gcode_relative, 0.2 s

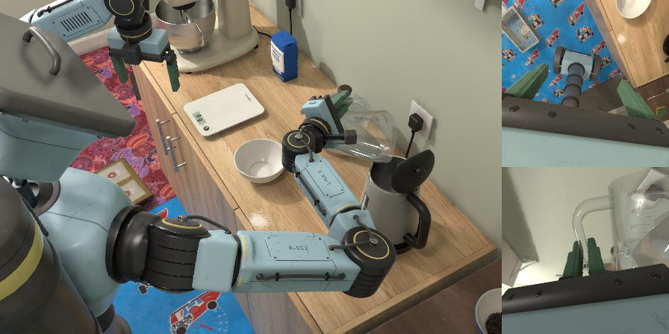R 593 -399 1158, 95 -30 -7, -20 -44 -88, 9. L 422 -8 1283, 0 0 -100, 0 -100 0, 110. Camera -395 -546 2056, 62 25 -75, 30 -95 -7

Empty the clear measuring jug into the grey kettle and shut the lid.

T1 G91 G1 X-2.8 Y-8.0 Z5.9 A3.7 B-1.3 C0.2 S0.1
